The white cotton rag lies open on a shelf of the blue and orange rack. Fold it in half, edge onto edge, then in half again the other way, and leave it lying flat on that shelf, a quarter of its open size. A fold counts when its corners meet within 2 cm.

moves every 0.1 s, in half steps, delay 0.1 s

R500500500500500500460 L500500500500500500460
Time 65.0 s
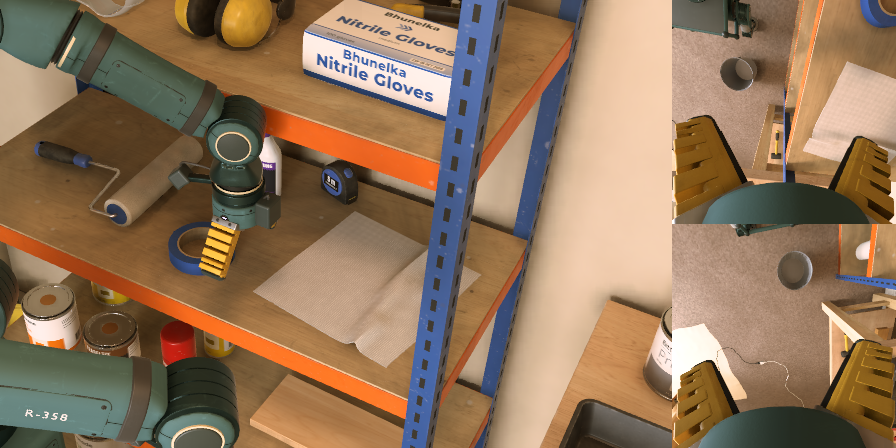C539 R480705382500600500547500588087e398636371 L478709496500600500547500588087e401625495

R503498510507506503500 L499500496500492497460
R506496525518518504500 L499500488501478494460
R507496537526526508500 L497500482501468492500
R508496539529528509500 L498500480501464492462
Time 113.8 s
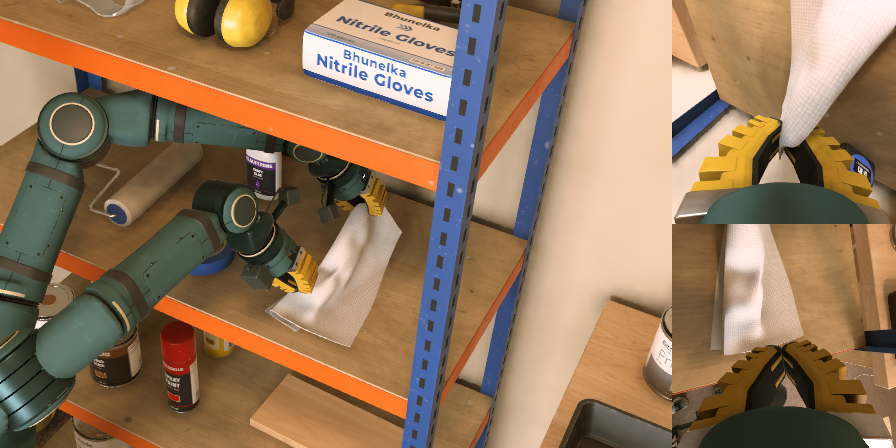C539 R498734508552583520581460456000e420710435 L524735557552583521419540544004e415689535

hold
hold
hold
hold
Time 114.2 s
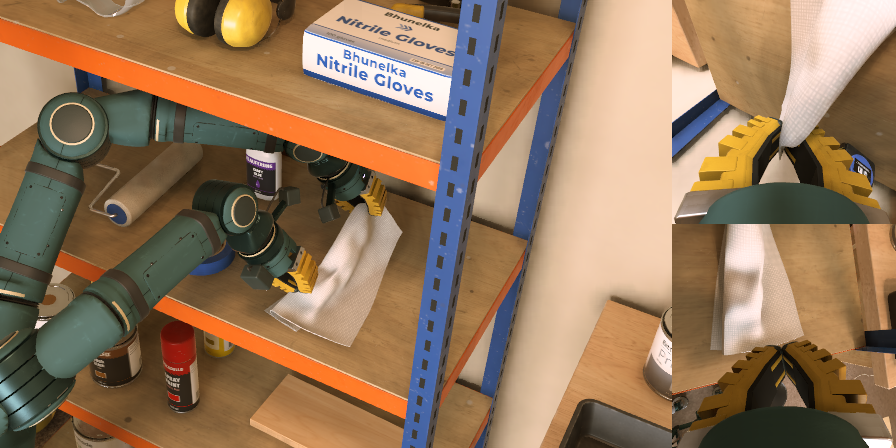C539 R498734508552583520581460456000e420710435 L524735557552583521419540544004e415689535

hold
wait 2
R498502504501500502500
R487514519511504509500
R474528536522510516500
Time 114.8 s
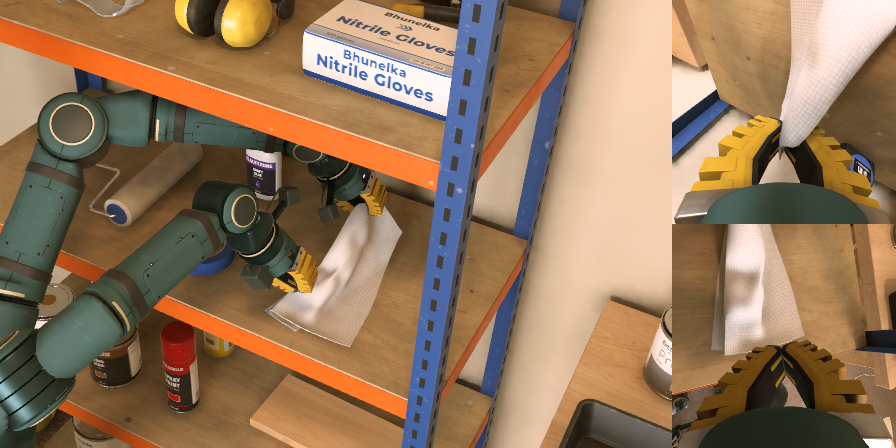C539 R497735510550584522581463454000e420710436 L524735557552583521419540544004e415689535

R467534543526512523500
R466536545528512524500
R468536545528512524500
R469536542525512521500
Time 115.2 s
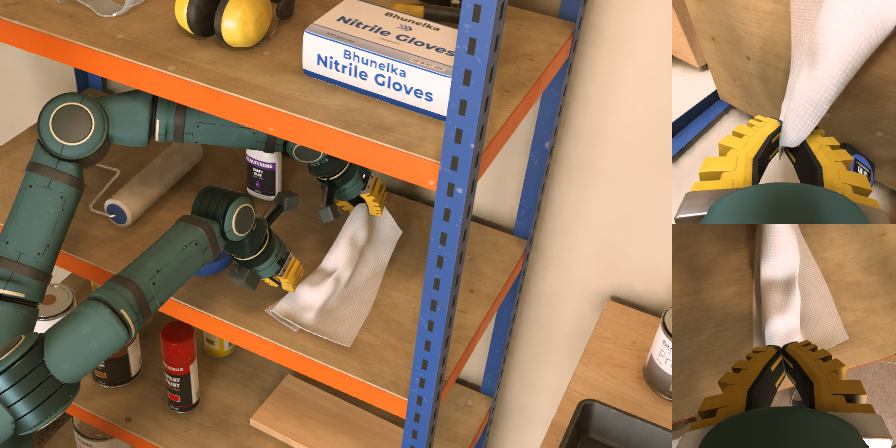C539 R490742519539586534580486442000e421713436 L524735557552583521419540544004e415689535

R474540536520508518500
R480544527513506511500
R489550518508502504500
R492552513
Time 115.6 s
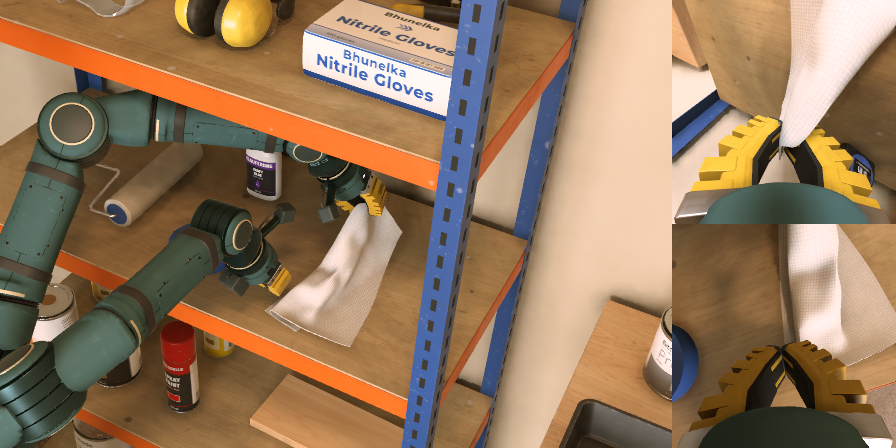C539 R486751525533585541578499438000e423716435 L524735557552583521419540544004e415689535

R498542504
R500528500
R502516499
R502508499
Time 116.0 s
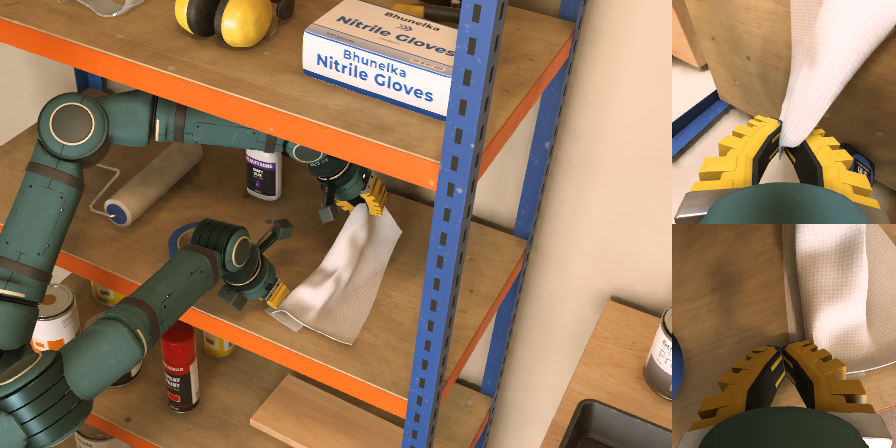C539 R486757526533585542578500438000e424717434 L524735557552583521419540544004e415689535

R493504500 L496502498
R482502503 L494504495
R467502506 L489508491
R456502507 L485510489
